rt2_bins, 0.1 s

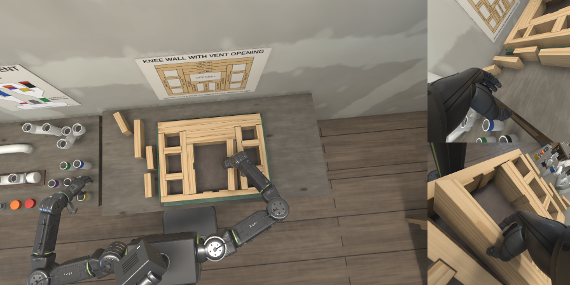R 434 -337 122, 7 -33 -94, -6 94 -33, 27, tips 14 15 104, 17 60 106, 0 50 105, -11 49 102, -25 51 92. L 383 421 250, 0 -1 -100, -88 48 0, 48, tips 13 -9 104, 18 -70 105, 3 -69 105, -10 -70 102, -23 -72 92. Base. Camera 304 -232 1460, 20 -2 -98, -10 -100 0

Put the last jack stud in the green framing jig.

0 128 128 121 128 128 128 215 128 128 128 128 128 128 128 128 128 128 128 128 128 128 128 128 128 128 128 128 128 102 128 128 128 128 128 128 128 128 128 128 128 128 128 128 128 128 128 128
